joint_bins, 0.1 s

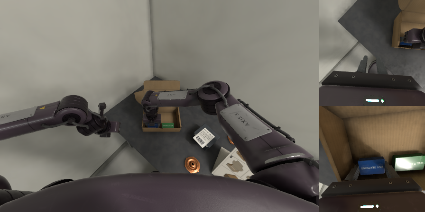R joints 79 -5 -118 63 -61 2 -19, 475 48 26, 0 0 -100, 0 -100 0, 69. L joints 85 73 -100 138 -71 -29 -30, 377 241 181, 34 0 -94, -1 -100 0, 26. Torso joints 859. Base. Head 0 53. Camera 131 3 712, 60 0 -80, 0 -100 0

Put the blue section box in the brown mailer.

127 127 127 127 128 129 127 193 128 128 128 128 128 128 128 60 128 128 128 128 128 128
